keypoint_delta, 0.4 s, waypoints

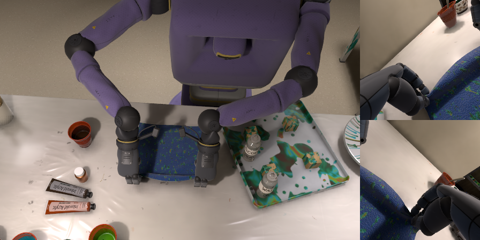R -136 918 409, 0 100 0, -7 0 -100, 0, tips 17 26 105, 26 39 106, 7 39 106. L 63 914 399, -1 100 0, 5 0 100, 0, tips 17 -25 105, 26 -39 106, 7 -39 106. Camera 949, 0 83 56, 100 0 0

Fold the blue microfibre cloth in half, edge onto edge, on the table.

R503458555500499499500499499t503528488i500484489m500491495 L504457555t503471488i500517489m500509495
